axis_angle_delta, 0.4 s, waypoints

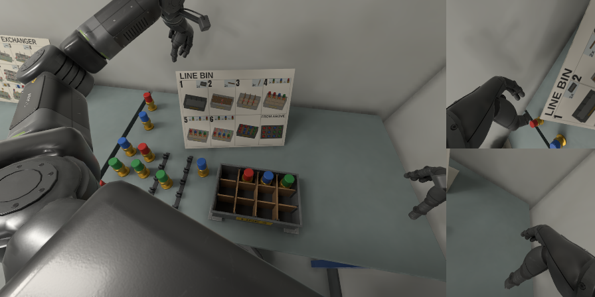R 427 -328 1026, 0 0 -100, 100 1 0, 96, tips 15 -12 123, 21 106 124, 4 106 125, -13 107 122, -28 104 102. L 519 451 1150, -18 34 -92, -98 -11 15, 38, tips 15 -20 124, 23 -73 125, 7 -73 125, -10 -41 66, -22 -39 59. Base. Head 28 56. Camera 54 33 1476, 49 26 -83, 47 -88 0

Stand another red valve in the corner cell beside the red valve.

right position: 0.0 0.0 0.0; rotation: 0.75 0.63 -0.19 0.1
left position: -0.9 9.1 -6.2; rotation: -0.21 -0.19 0.96 26.0; thumb: 0.0 0.1 0.0; index: 0.0 0.0 0.0; ring: 0.0 0.0 0.0; little: 0.0 0.0 0.0
base: 0.0 0.0 0.0
